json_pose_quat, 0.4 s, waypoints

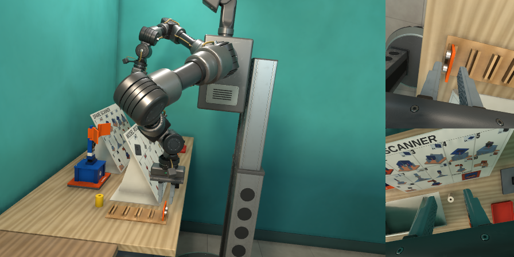R 477 -252 361, 21 1 -98, 1 -100 0, 42. L 205 339 74, 0 0 -100, 100 0 0, 25. Base. Camera 120 1257 546, 2 -97 -23, -99 -4 10
{"right": {"position": [0.477, -0.252, 0.361], "rotation": [0.002, -0.994, -0.004, -0.106], "gripper": 0.042}, "left": {"position": [0.205, 0.339, 0.074], "rotation": [0.002, 0.708, 0.707, 0.000], "gripper": 0.025}, "base": [0.000, 0.000, 0.000]}

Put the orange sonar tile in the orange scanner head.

{"left": {"position": [0.206, 0.336, 0.062], "rotation": [0.001, 0.708, 0.706, -0.001], "gripper": 0.022}}
